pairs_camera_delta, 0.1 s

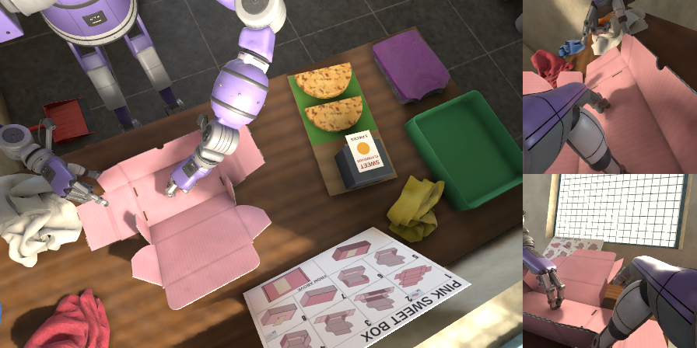R -412 39 759, 67 35 66, 42 56 -72, 72, tips 15 -12 123, 15 105 123, 6 44 74, -10 40 66. L -207 18 840, -10 30 95, 80 -54 25, 96, tips 15 12 122, 23 -106 124, 6 -107 125, -10 -40 66. Base. Camera 843, 8 -27 -96

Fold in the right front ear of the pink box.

R: position x=+24 y=+17 z=-20 rotation rx=+0.1 ry=-0.2 rz=+0.1 grip=+1 thumb thumb_x=+0 thumb_y=+0 thumb_z=+0 index index_x=+0 index_y=+1 index_z=+0 middle middle_x=+0 middle_y=+0 middle_z=+0 ring ring_x=+0 ring_y=+0 ring_z=+0 | L: position x=-1 y=+3 z=+16 rotation rx=+1.9 ry=+1.0 rz=-0.6 thumb thumb_x=+2 thumb_y=-5 thumb_z=+1 middle middle_x=-4 middle_y=+0 middle_z=+2 ring ring_x=+0 ring_y=+0 ring_z=+0 | base forward=+0 left=+0 turn_left=+0.0
